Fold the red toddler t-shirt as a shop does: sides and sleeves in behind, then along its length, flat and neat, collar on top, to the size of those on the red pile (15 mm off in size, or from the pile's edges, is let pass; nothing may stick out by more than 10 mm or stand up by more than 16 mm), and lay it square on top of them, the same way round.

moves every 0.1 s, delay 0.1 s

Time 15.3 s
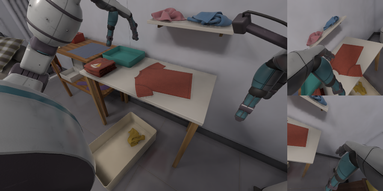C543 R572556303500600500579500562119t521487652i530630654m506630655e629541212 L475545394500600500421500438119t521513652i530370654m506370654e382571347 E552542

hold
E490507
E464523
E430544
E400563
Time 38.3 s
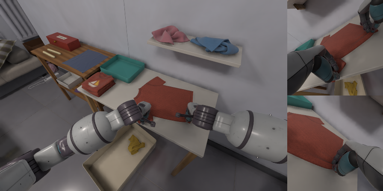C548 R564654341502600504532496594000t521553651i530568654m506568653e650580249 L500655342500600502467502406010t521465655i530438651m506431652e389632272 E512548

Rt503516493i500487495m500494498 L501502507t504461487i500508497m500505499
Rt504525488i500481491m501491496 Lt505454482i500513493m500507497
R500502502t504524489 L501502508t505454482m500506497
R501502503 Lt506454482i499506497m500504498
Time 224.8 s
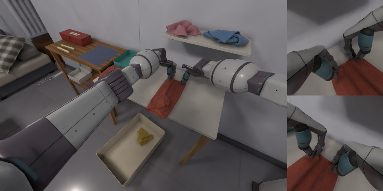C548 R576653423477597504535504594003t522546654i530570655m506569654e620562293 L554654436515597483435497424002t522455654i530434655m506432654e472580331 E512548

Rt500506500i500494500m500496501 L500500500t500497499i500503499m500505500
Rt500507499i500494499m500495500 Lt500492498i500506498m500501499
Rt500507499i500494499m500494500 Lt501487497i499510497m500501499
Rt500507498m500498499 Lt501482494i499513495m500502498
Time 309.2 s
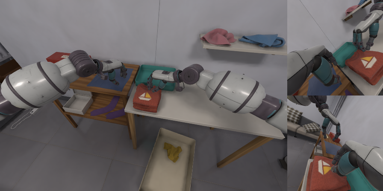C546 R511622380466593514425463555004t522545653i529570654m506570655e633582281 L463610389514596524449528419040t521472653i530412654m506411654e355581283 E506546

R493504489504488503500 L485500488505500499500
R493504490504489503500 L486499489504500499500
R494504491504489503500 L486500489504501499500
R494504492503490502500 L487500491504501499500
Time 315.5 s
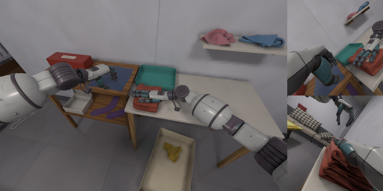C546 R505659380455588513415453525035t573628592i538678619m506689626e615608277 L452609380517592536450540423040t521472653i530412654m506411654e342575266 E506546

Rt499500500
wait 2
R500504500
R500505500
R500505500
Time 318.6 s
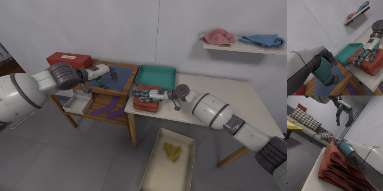C546 R505656379455588513415453525035t573627593i538677619m506689626e616608277 L451609380517592536450540423040t521472653i530412654m506411654e342574265 E506546

R500481501t500501499e507490503
R500480500e506491503
R500482500e505492502
R500483500t501500500e504492502
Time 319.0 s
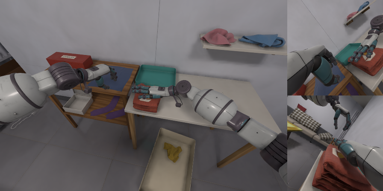C546 R505648379455588513415453525035t574628592i538677619m506689626e619604279 L452609380517592536450540423040t521472653i530412654m506411654e342574265 E506546

R500488500e503494502
R500495500t499500500
Rt497501500
Rt496502500
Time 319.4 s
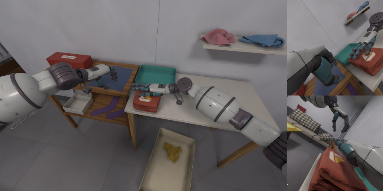C546 R505644380455588513415453525036t576627592i538677619m506689626e620601279 L452609380517592536450540423040t521472653i530412654m506411654e342575265 E506546

Rt499501500
R499500499t499500500
R496501498500499500500t501499500
R494503498t499500500
R491505497500498500500i500499501
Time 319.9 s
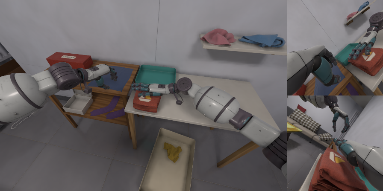C546 R505644379455588513415453525036t575627591i538677619m506689626e620601280 L451609380517592536450540423040t521472653i530412654m506411654e342574265 E506546

R491507497500498499500t497501500i500500501
R491508497500497499500t499501500
R493509497t499501500
R494512498500498499500
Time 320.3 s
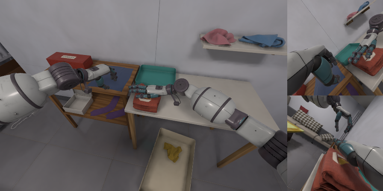C546 R501647378455589512414454522035t573628592i537677620m506689625e617603281 L451609380517592536450540423040t521472653i530412654m506411654e342574265 E506546

R495513498i500500499
R496514499t501500500
R498515499
R499514500e497504499
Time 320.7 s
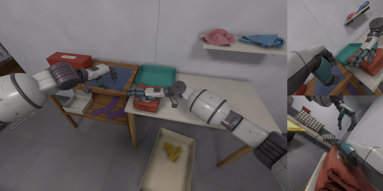C546 R499652377456589511413455520035t574628591i537677620m506689626e614605281 L451609380517592536450540423040t521472653i530412654m506411654e342574265 E506546

R500513500
R500512500
R500511500
R500509500
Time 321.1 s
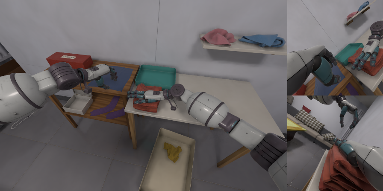C546 R499658377456589511413455520036t576627591i538677619m506689626e613607280 L451609380517592536450540423040t521472653i530412654m506411654e342574265 E506546

R500507500t498501501
hold
Rt499500501
Rt498500501
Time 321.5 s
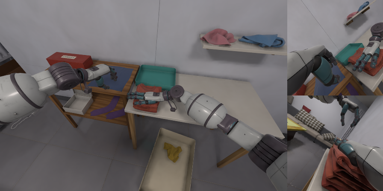C546 R499660377456589511413455520035t573628591i538677619m506689625e612609280 L452609380517592536450540423040t521472653i530412654m506411654e342575266 E506546

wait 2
Rt499500500
hold
R500501500
R500499500
R500495500t501500500
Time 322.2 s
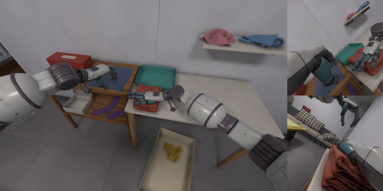C546 R499660377456589510413455521035t571628592i538677619m506689625e612608280 L451609380517592536450540423040t521472653i530412654m506411654e342574266 E506546

R500491500
R500487500
R500483500
R500480500e507489504
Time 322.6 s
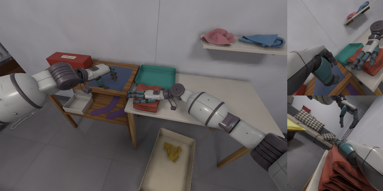C546 R499655377456589511413455520035t572628592i538677619m506689626e613607280 L451609380517592536450540423040t521472653i530412654m506411654e342574265 E506546

R500478500e508487505
R504475500500501500500e511486503
R509471498499502500500e515485500
R513469498499503499500e518483497
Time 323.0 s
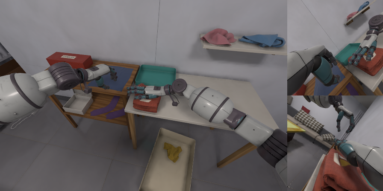C546 R500646377456589511413455521035t572628592i538677619m506689626e617602281 L452609380517592536450540423040t521472653i530412654m506411654e342574265 E506546

R516471497500503499500e520482496
R517474495500503499500
R519476494499504499500
R521477493499504498500
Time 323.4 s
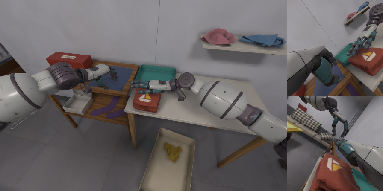C546 R507634375459590513414457526035t572628592i538677619m506689626e625594280 L451609380517592536450540423040t521472653i530412654m506411654e342574265 E506546

R523478492499504498500
R525479491499504498500
R526481490499504498500e523480486
R527483490499504498500
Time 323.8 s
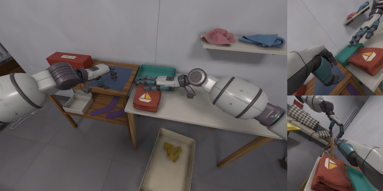C546 R517625372462591514414460532035t572628592i538677619m506689626e634587275 L451609380518592536450540423040t521472653i530412654m506411654e342574265 E506546

R527486490499505498500
R528490489498505498500
R528491490498505498500
R529493490499506498500
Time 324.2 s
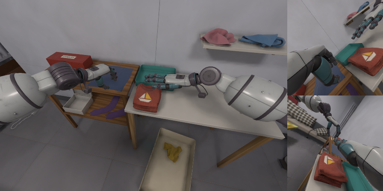C546 R528619367466593516416463539035t572628592i538677619m506689625e643580268 L451609380518592536450540423040t521472653i530412654m506411654e342574265 E506546

R529493489499506499500e520484477
R531495488499506499500
R531496489499506499500
R523498491499504499500
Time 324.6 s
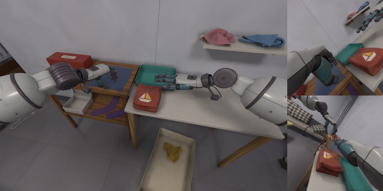C546 R541617363469594518419465546035t572628592i538677619m506689626e652574258 L451609380518592536450540423040t521472653i530412654m506411654e342574265 E506546

R511499496
hold
hold
hold
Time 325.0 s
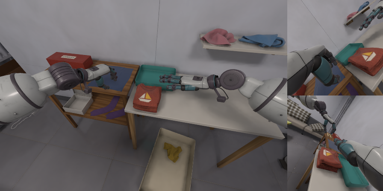C546 R546616361470594518420465549035t572628592i538677619m506689626e655572253 L451609380517592536450540423040t521472653i530412654m506411654e342574265 E506546

hold
L505500503498498501500t500503500i500497500m500498500
L509500506496497501500t500506500i500494500m500494500
L514500509495496501500t500509500i500491500m500491500
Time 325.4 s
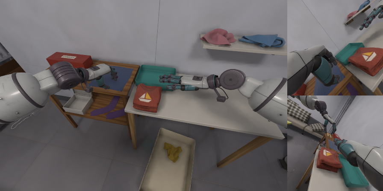C546 R546616362470594518420465549035t572628592i538677619m506689625e655572254 L453609381516592535451538421043t521474653i530411654m506410654e343575267 E506546

L515500510494494501500t500511500i500490500m500490500
L518500511492493501500t500510500i500491500m500491500
L519500512492493502500i500494500e523510530
L520501513491492502500e526508532
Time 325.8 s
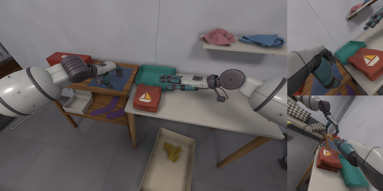C546 R546616361470594518420466549035t572628592i538677619m506689626e655572253 L459610385513596526458529414067t521486653i530399654m506398654e350580276 E506546

L521502514490491502500
L522502516490491502500
L523503516490491502500
L523502517489491502500
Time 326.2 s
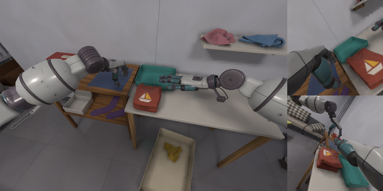C546 R546617361470594518420466549035t572628592i538677619m506689626e655572253 L468611391508599513468515406070t521487653i530397654m506397654e362584289 E506546

L523503518489490502500
L523504519489490503500
L523505519489490503500
L524505520489490503500
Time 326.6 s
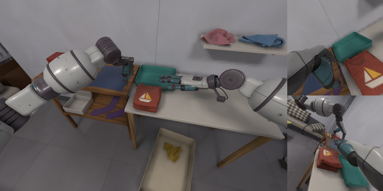C546 R546617361470594518420466549035t572628592i538677619m506689626e655572253 L477613397505600497482498402070t521487653i530397654m506397654e378586303 E506546

L524507521488490502500
L525509522489490502500
L524512523489490503500e545492525
L522513522490490503500
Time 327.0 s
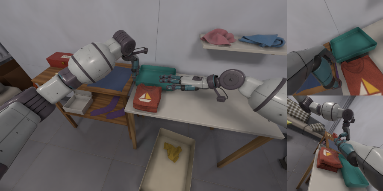C546 R546617361470594518420466549035t572628592i538677619m506689626e655572253 L487616405504598480497480402070t521487653i530397654m506397654e397585315 E506546

L518514519490490502500
L513516513490491502500
L508516509492492502500
L504517504496495501500
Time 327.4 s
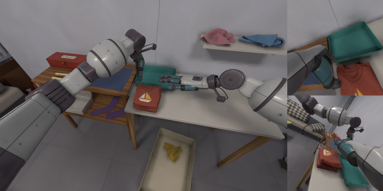C546 R546617361470594518420466549035t572628592i538677619m506689625e655572253 L494622412505594465511465407070t521487653i530397654m506397654e414582323 E506546

L502519501499498500500
L500519500
L500519500
L500518500
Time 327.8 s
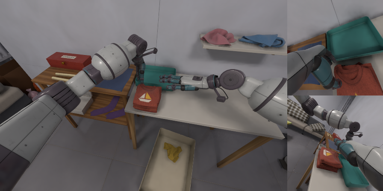C546 R546617361470594518420466549035t572628592i538677619m506689625e655572253 L495630412506593463514462408070t521487653i530397654m506397654e419585323 E506546

L501515500
L501509500
hold
hold
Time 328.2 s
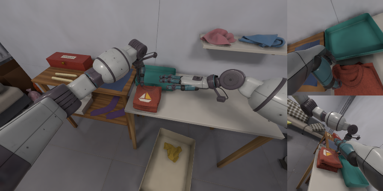C546 R546617361470594518420466549035t572628592i538677619m506689626e655572253 L495635412506593463514462408070t521487653i530397654m506397654e419587322 E506546

hold
L500501497
L501503494
L501503492
L501502491e494500499
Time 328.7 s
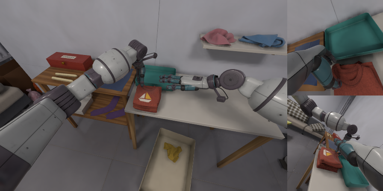C546 R546617361470594518420465549035t572628592i538677619m506689626e655572253 L495636411506593463514463408070t521487653i530397654m506397654e418588322 E506546

L501500491e494500499
L501500491
L502500492
L502501493
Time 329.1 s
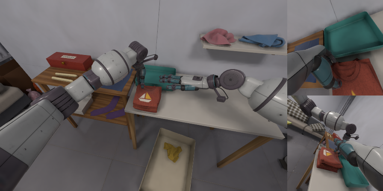C546 R546616361470594518420465549035t572628592i538677619m506689626e655572253 L496636407506593463514463408070t521487653i530397654m506397654e416589321 E506546

L502500495
L502500496
L501500498
hold
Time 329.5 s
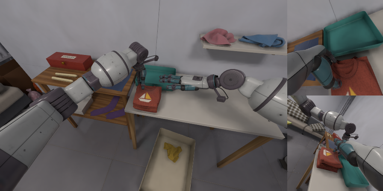C546 R546616361470594518420465549035t572628592i538677619m506689625e655572253 L496636405506593463514463408070t521487653i530397654m506397654e415590320 E506546

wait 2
L500499501
L499498502
L499497505
L498497508
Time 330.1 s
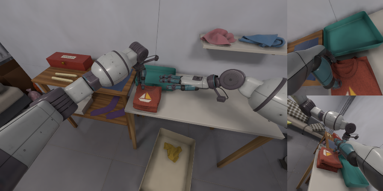C546 R546616361470594518420466549035t572628592i538677619m506689626e655572253 L496635405506593463514463408070t521487653i530397654m506397654e415589320 E506546

L498497510
L498498511
L498498511
L498497510
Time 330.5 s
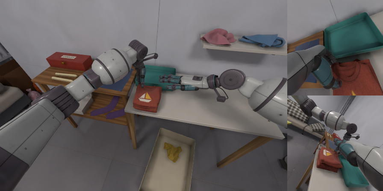C546 R546616361470594518420466549035t572628592i538677619m506689625e655572253 L496634409506593463514462408070t521487653i530397654m506397654e417588322 E506546

hold
L500499502
hold
L500500500
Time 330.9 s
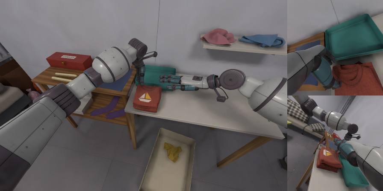C546 R546616361470594518420466549035t572628592i538677619m506689626e655572253 L495633412506593463514463408070t521487653i530397654m506397654e419587322 E506546

L501501499
L504503495
L508505491
L508505489
L506503489
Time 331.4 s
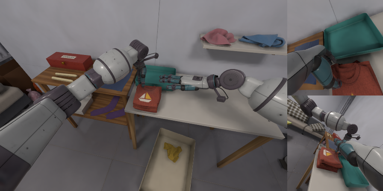C546 R546616361470594518420466549035t572628592i538677619m506689625e655572253 L497635409506593463514463408070t521487653i530397654m506397654e419588322 E506546

L502502490
L501502490
L500501491
L500501491
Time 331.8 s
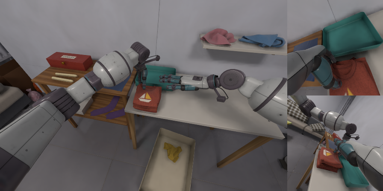C546 R546616361470594518420465549035t572628592i538677619m506689626e655572253 L498636405506593463514463408070t521487653i530397654m506397654e417590320 E506546

L499500493
L499500495
Le498497501
hold
